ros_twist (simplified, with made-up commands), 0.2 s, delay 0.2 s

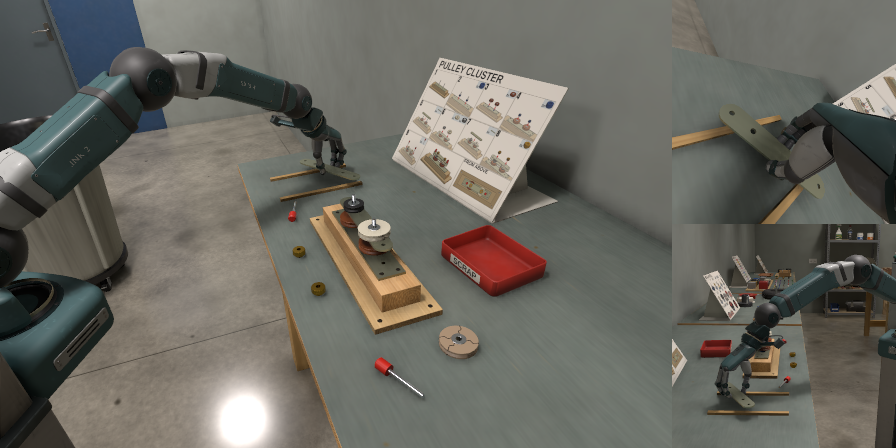R 732 -335 37, 1 2 -100, 87 -49 0, 28, tips 16 25 124, 21 68 125, 5 69 125. Base. Camera -323 -593 505, 84 20 -51, 19 -98 -7

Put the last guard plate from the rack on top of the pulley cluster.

twist: {linear: {x: -0.017, y: 0.003, z: 0.100}, angular: {x: 0.00, y: 0.00, z: 0.00}}
gripper: {position: 0.014}
thumb: {thumb_x: 0.000, thumb_y: 0.000, thumb_z: 0.000}
index: {index_x: 0.000, index_y: 0.000, index_z: 0.000}
middle: {middle_x: 0.000, middle_y: 0.000, middle_z: 0.000}
cmd_vel: {linear: {x: 0.000, y: 0.000}, angular: {z: 0.00}}
